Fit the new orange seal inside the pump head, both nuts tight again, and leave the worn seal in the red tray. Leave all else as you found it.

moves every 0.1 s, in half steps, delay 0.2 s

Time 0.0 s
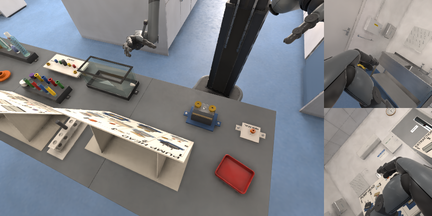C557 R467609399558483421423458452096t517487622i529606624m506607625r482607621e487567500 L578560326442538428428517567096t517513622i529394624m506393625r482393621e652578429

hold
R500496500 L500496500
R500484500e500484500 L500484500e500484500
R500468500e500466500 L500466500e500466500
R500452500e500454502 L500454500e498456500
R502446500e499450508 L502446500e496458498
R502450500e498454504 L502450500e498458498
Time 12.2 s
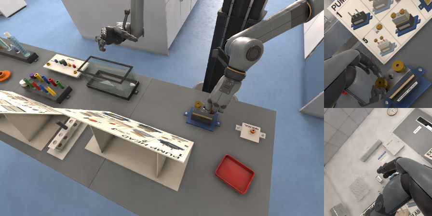C557 R452584379558483421423458452096t517487622i529606623m506607625r482607621e472542480 L533630331499600501548500588010t516471622i525435625m506455564r487459557e625560392

L506502506500388498500e425506457
L505502508500386496500t502491498i499511497e414502452
L504500506500386496500t500499500i500499501e400496473
L505500508500412496500t499500500i500498500
L502500506500458496500t500501500i500498500
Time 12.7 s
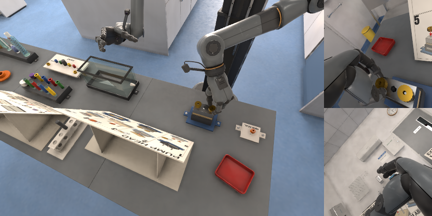C557 R452584378558483421423458452096t517487622i529606623m506607625r482607621e472542480 L534630332498600500448499586011t517472623i525435625m506455564r486457556e606562386

Lt500502500i500498500
Lt500503500i500498500
L500500500t500508500i501493500m500501504r500502504
Lm500500506r500501505
Lt501506501m500500506r500501505
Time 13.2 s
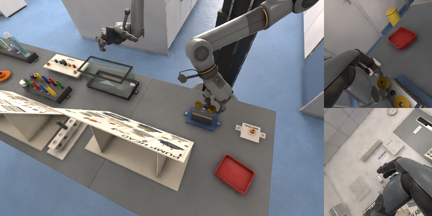C557 R452584379559483421423458452096t517487622i529606623m506607625r482607621e472542480 L534630332500600500426500567018t516476623i526430625m506455565r487458557e595562386

Lm500500506r500501506
L500500500500510500500m500501505r500501505
L500500496500550502500m500501504r500500504e555506482
L500500494502590502500r500500502e600504461
L502500496502610500500m500500501
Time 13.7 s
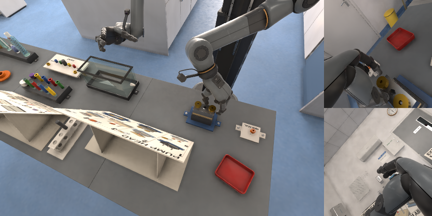C557 R452584379558483421423458452096t517487622i529606623m506607625r482607621e472542480 L534630332500600500431500572026t517483624i526425625m506456573r487460565e596562386

L502500498500614500500
L500500498500614502500e608468430
L498500498502612502500t500496500i500504500
L498498496502612502500t500491500i499509500e578442408
L498498496502614502500t500488500i499512500
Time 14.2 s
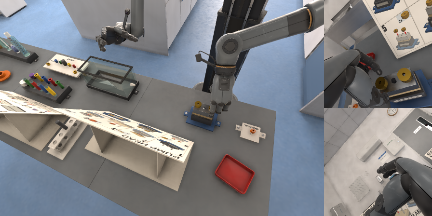C557 R452584379559483421423458452096t517487622i529606623m506607625r482607621e472542480 L534630332501600499534500594024t517482624i526426625m506456575r487460567e627556369

L500498496504614502500t500496499i500504499e532418386
L500498496502592502500t501489497i499511496m500500497r500500498
L502498496502510502500t501481494i498519493r500500497
L500498500502432502500t502478493i498521492m500500497r500500497e499552572
L502496502500394500500m500500497r500500497
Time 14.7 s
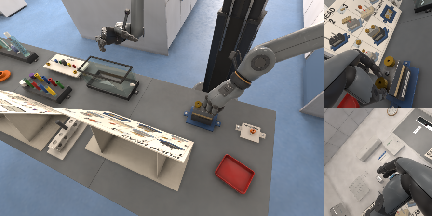C557 R452584378558483421423458452096t517487622i529606623m506607625r482607621e472542480 L533630331501600499591500542011t517473623i525435624m506456573r487460565e635541347

L504498502498388500500t505478493m500500497r500500497e453570605
L502498502498386498500m500500497r500500497
L502498502498386498500i498521492m500500497r500500497
L500498502498388498500e396534567
L500498504498388498500t504485496i499515495e392518531
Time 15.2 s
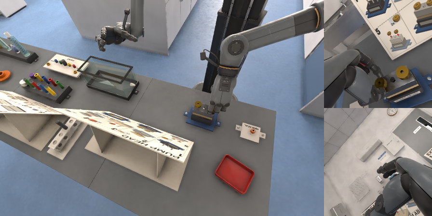C557 R452584379558483421423458452096t517487622i529606623m506607625r482607621e472542480 L533630332499600501517499599009t515471623i525436624m506456568r487460561e626557371

L498498504498388496500t501496499i500504499m500500501r500500501
L498498504500410496500t500501500i500499500e403498519
L500498504500490498500t500501500i500499500
L502500500500570500500t500502500i500499500e576498465
L506500498500608502500t500503500i500499500
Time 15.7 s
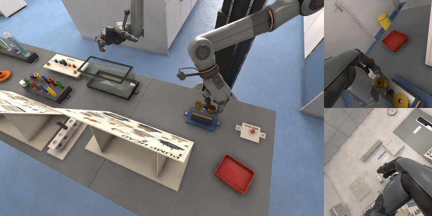C557 R452585378558483421423458452096t517487622i529606623m506607625r482607621e472542480 L533630332500600500434500575011t515472623i525433625m506456568r487460560e599562382

L506500498502614502500t500507500i500494500m500500502r500500502e616476434
L502500498502614500500t501508501i501492500m500500504r500500504
L498500496502614500500t502497501i500504500m500500506r500500506e591448418
L496498496502614502500i499506500m500500505
L496498498502614502500i499507500e554426402
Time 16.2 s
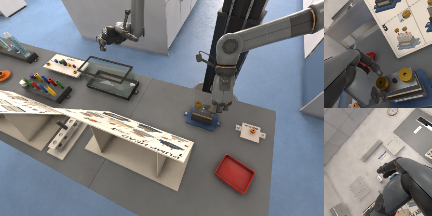C557 R453584379559483421423458452096t517487622i529606623m506607625r482607621e472542480 L534630331501600500523500597022t516480623i526427625m506456571r487460563e623558369

L498498498502614504500t500494500i499505500
L500498496502594504500t501495499i500505499
L500496498502514502500t501486496i499512496m500500497r500500497
L500498500502432500500t502479493i498520492e500550564
L500498506500394500500t502477492i498520492m500500497r500500497
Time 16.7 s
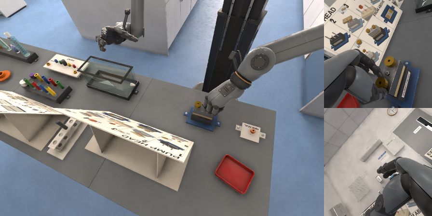C557 R452584379558483421423458452096t517487622i529606623m506607625r482607621e472542480 L534630331500600499591500543011t517473624i525435625m506456575r487460567e634540345

L500496506498388500500t504476492i498521491m500500497r500500497e459572599
L500498504498388500500t506477493m500500497r500500497
L498498504498388500500i498522491m500500497r500500497e415552582
L498496504498386498500t508478493m500500497r500500497
L496498506498388498500t506484496i499516495r500500499e389526552
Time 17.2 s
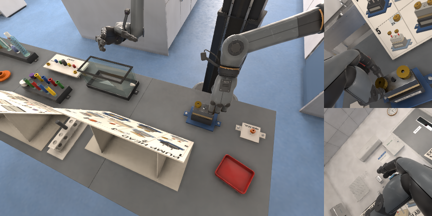C557 R452584379558483421423458452096t517487622i529606623m506607625r482607621e472542480 L534630331499600501517499599008t513471623i525436624m506456569r487460561e627556367

L494498504498388498500t501495499i499505499m500500501r500500501
L494496504500410498500t499500500i500499500m500500502r500500502
L496498502500490498500t499501500e484500499
L500498498500568500500t500502500i500499500
L506500498500604500500t500503500
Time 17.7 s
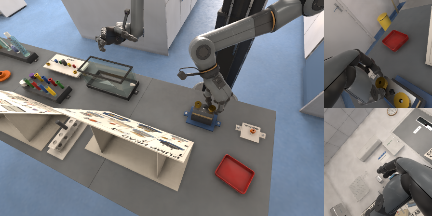C557 R452584379558483421423458452096t517487622i529606623m506607625r482607621e472542480 L533630332499600500434499575011t513471623i525433625m506456569r487460561e600562381

L504500498500612502500t501508500i501495500m500500501r500500501e610474438
L502500498502614502500t503511500i501492500m500500503r500500503
L498500496502614500500t504495500i500505500m500500506r500500505
L496498496502614502500t503493500i500505500e572438411
L496498496502614502500i499506500
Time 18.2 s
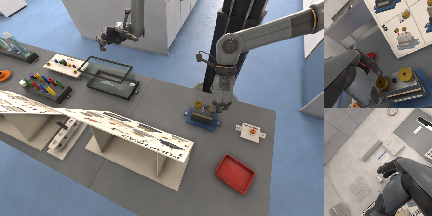C557 R452584379559483421423458452096t517487622i529606623m506607625r482607621e472542480 L534630332501600500524500597023t515481623i526427625m506456571r487460563e623557368

L498498496502614502500t500496500i499505500r500500501e527418396
L498496496502592504500t500499500i500503499
L500496494502512504500t500491498i499510497m500500498r500500499
L500498500502432502500t502483495i499519493m500500497r500500497e501550566
L500498506500394500500t502477492i498521491m500500497
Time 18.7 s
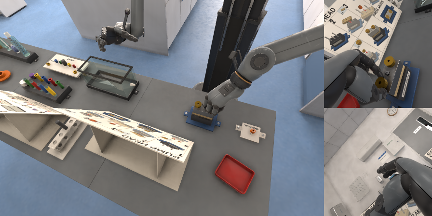C557 R452584378558483421423458452096t517487622i529606623m506607625r482607621e472542480 L534630331500600499591500542012t517473624i525434625m506456575r487460567e634539344

L500498506498386500500t504478493m500500497r500500497e457576599
L500498504498386500500t506478493i498522491m500500497r500500497
L498498504498386498500m500500497r500500497e415554582
L496498504500386498500m500500497r500500497
L496496504498386498500t505485496i499516495r500500499
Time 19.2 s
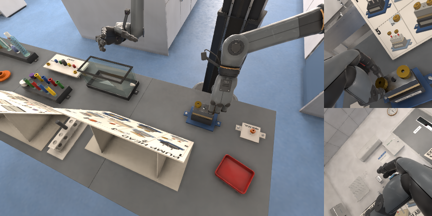C557 R452584379558483421423458452096t517487622i529606623m506607625r482607621e472542480 L534630331500600500507500600008t513471623i525436624m506456570r487460561e622558370

L496496504498386498500t502495499i500504499m500500501r500500501
L494498504498408498500t500501500i500499500m500500502r500500502e400502529
L496498502500488498500i500499500
L500498498500568500500t500502500i500499500
L504500498500604502500t500503500e607490457
